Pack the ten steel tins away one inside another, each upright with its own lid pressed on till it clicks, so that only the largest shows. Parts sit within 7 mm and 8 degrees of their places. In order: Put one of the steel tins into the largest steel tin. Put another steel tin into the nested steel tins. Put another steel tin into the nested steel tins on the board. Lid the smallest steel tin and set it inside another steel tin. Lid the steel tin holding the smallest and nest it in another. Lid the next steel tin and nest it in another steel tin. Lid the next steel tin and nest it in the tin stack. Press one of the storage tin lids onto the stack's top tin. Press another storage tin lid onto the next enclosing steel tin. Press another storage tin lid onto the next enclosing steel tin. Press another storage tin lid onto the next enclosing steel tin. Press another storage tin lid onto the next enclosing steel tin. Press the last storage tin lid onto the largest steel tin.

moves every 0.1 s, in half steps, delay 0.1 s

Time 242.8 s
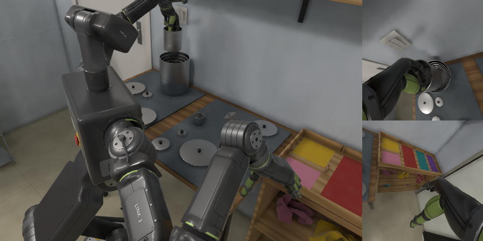C537 R557638361500600500598500518096t515488623i521606624m504606625r487607622l472604602e497626300 L493621593494599485461484409017t517456618i524418625m506430625r490460566l478461560e425605551

L504540519502502499500
L500536507
L500528500
L500516497m499465496
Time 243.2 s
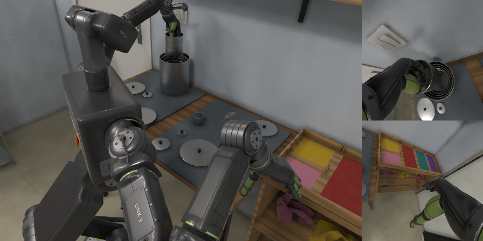C537 R557638361500600500598500518096t515488623i521606624m504606625r487607622l472604602e497626300 L494628597494599486459484410017t517456618i524418625m506430625r490460566l478461560e424608552

Lt502542503
hold
hold
Lt502543505
Lt502544505m499464497
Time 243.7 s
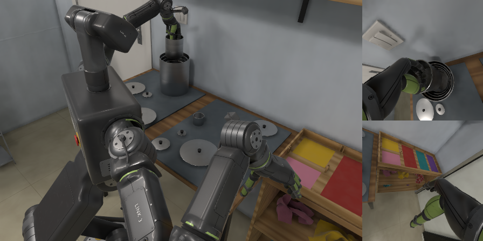C537 R557638361500600500598500518096t515488623i521606624m504606625r487607622l472604602e497626300 L494631597494599486459485410017t516455617i524418625m506430625r490460566l478461560e424609552

hold
Lm499463497
Lt502543504
Lt502544504
L499496498t502543504
Lt502545504m498464496
Lt502544505
L499496498
Lm498464496
Lt503542504
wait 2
Lm499465496
hold
Lt503543503
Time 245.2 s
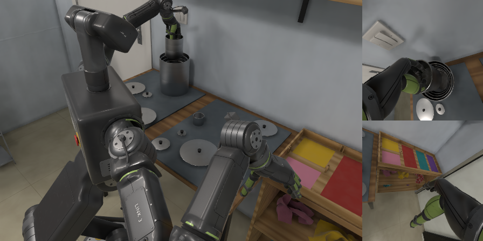C537 R557638361500600500598500518096t515488623i521606624m504606625r487607622l472604602e497626300 L494631597494599486459485410017t516456618i524418625m506431624r490460566l478461560e424609552

Lm499464497
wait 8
Lt502544505
L499500498
L499508496499500498500t502543504
L500522493498500497500
L500536493498500497500
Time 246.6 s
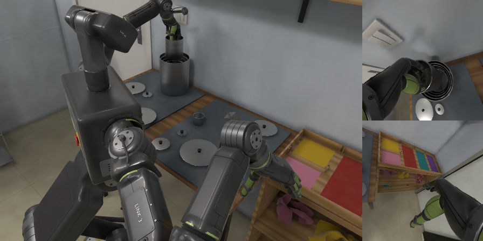C537 R557638361500600500598500518096t515488623i521606624m504606625r487607622l472604602e497626300 L494632597495599485459484410017t516456618i524418625m506430625r490460566l478461560e423609552

L500546497
L499548498t502545504
L499546498e483510500
L499534498t502544505
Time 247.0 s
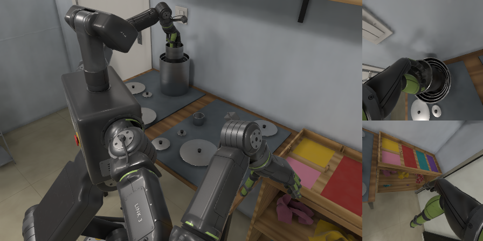C537 R557637361500600500598500518096t515488623i521606624m504606625r487607622l472604602e497626300 L495642596496599484459484410016t516456617i524418625m506430625r490460566l478461560e420613552

L500522497
L500516497t503543504
L499512498t503542503
L499512498
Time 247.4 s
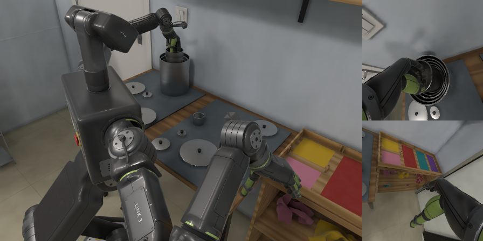C537 R557637361500600500598500518096t515488623i521606624m504606625r487607622l472604602e497626300 L495648596496599484459484410017t516456618i524418625m506430625r490460566l478461560e418614552

L499510498
L500504500
hold
L499498498
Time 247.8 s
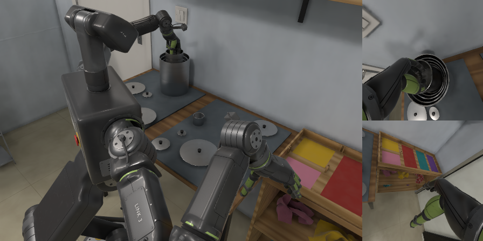C537 R557637361500600500598500518096t515488623i521606624m504606625r487607622l472604602e497626300 L495650596496599484459484410017t516456617i524418625m506430625r490460566l478461560e418615552

hold
hold
Lt503542504
Lm498464496
hold
hold
hold
Lm498463497
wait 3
Lm499464496
L500506500t503542504
L500522500
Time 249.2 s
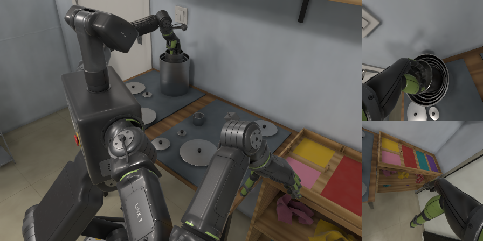C537 R557637361500600500598500518096t515488623i521606624m504606625r487607622l472604602e497626300 L495651596496599484459484410016t516455617i524418625m506430625r490460566l478461560e418615552

L498540501499500498500
L500556500t503542505m499465496
L500564500
L500570500
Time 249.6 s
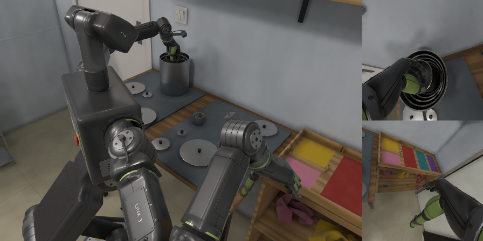C537 R557637361500600500598500518096t515488623i521606624m504606625r487607622l472604602e497626300 L495660596496599484459484410016t516455617i524418625m506430625r490460566l478461560e417618552

L497566500
L498556497t503541504
L498542497m499464497
L500528497
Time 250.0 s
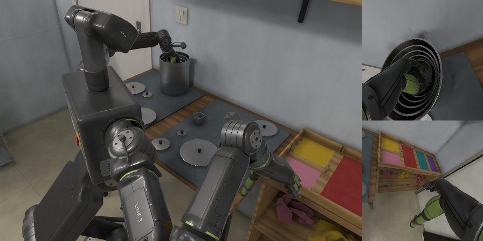C537 R557637361500600500598500518096t515488623i521606624m504606625r487607622l472604602e497626300 L495674596496599484459484410016t516455617i524418625m506431624r490460566l478461560e415622552

L500514497t503542505
hold
hold
L500498500
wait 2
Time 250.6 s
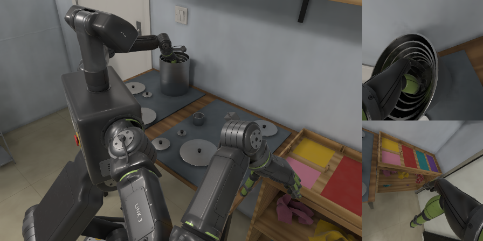C537 R557637361500600500598500518096t515488623i521606624m504606625r487607622l472604602e497626300 L495677596496599484459484410017t516456618i524418625m506430625r490460566l478461560e415623552

hold
hold
hold
hold
Lt503542504
Lm498465496
hold
hold
hold
hold
hold
Lt503543504
Lm499465497
hold
hold
Lm499465496
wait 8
L498496501t500521507i500511500m500496502
L501496504t499516507i500512500m500501501
L503496505t499514506i500512500m500504501
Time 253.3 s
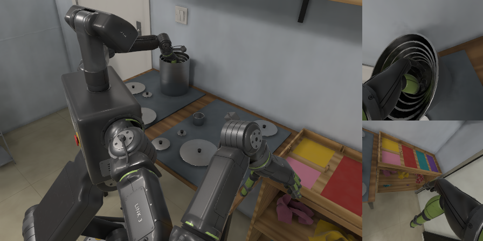C537 R557637361500600500598500518096t515488623i521606624m504606625r487607622l472604602e497626300 L495677596496599484459484410017t516459620i524423626m506431625r490460566l478461560e416623552

Lm500504500
L501494502t500505501i500505500
L502490499t500502500i500501500
L499480496t501491497i499505499m500505498r500500498l501500499
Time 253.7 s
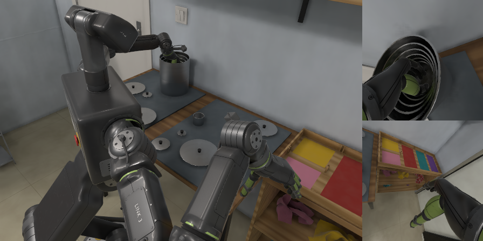C537 R557638361500600500598500518096t515488623i521606624m504606625r487607622l472604602e497626300 L496677597497599484459484410019t515469624i524433626m506437625r490460566l478461560e416623552

L498470494t500501500i500503500m500499500r499500500l501500500e497486502
L498454497m500499500r499500500
L499440498r500500501
L500430497
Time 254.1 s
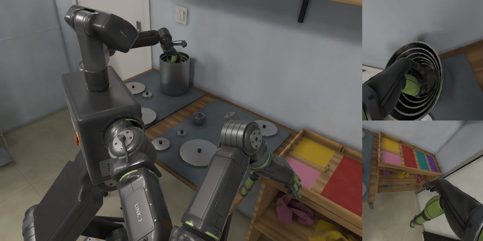C537 R557637361500600500598500518096t515488623i521606624m504606625r487607622l472604602e497626300 L496667596497599484459484410018t515469624i524436625m506437625r490460566l479461560e416620552

L502424496
L500422497
L500424500
L500432500503500500500
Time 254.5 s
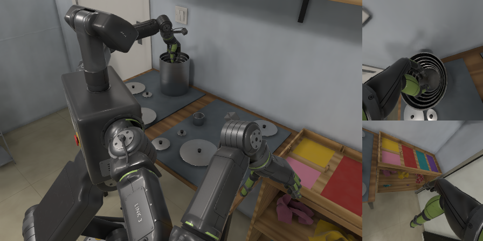C537 R557638361500600500598500518096t515488623i521606624m504606625r487607622l472604602e497626300 L496651596497599484459484410019t515470624i524436625m506437625r490460566l479461560e418616552

L499440496504500499500
L509450481506502498500
L520462466506504498500e506482498
L528474456504504499500
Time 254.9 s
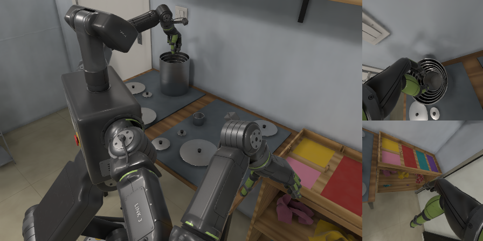C537 R557637361500600500598500518096t515488623i521606624m504606625r487607622l472604602e497626300 L497642594497599487458487410019t515470624i524436625m506437625r490460566l479461560e419614552

L531484451504506499500
L539500441504508499500
L546516430506510498500
L548530422508512497500
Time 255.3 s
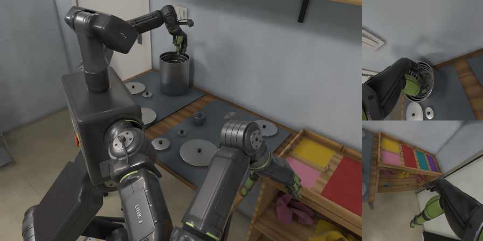C537 R557637361500600500598500518096t515488623i521606624m504606625r487607622l472604602e497626300 L506641580498600492452492412019t515470624i524436625m506437625r490460566l479461560e423612552

L545544419508512497500
L535562428508512497500
L526578440508514497500
L517590451505514497500e498520501
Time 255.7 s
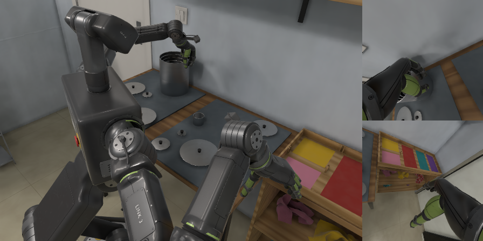C537 R557638361500600500598500518096t515488623i521606624m504606625r487607622l472604602e497626300 L515654565499600499444498417019t515470624i524436625m506437625r490460566l479461560e425617553

L513596456503512498500
L511590460502510499500
L511580463500508500500
L508560473499506498500
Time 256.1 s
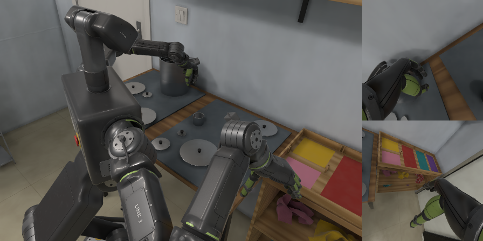C537 R557638361500600500598500518096t515488623i521606624m504606625r487607622l472604602e497626300 L517671558500600500438500421019t515470624i524436625m506437625r490460566l479461560e426620553

L505542479499504498500
L502522489
L499508496500502500500
hold
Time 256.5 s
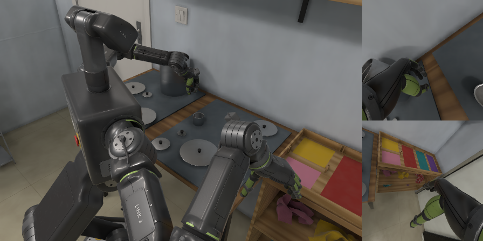C537 R557638361500600500598500518096t515488623i521606624m504606625r487607622l472604602e497626300 L519679554500600500436500423019t515470624i524436625m506437625r490460566l479461560e428624553

hold
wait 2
L500498503
hold
hold
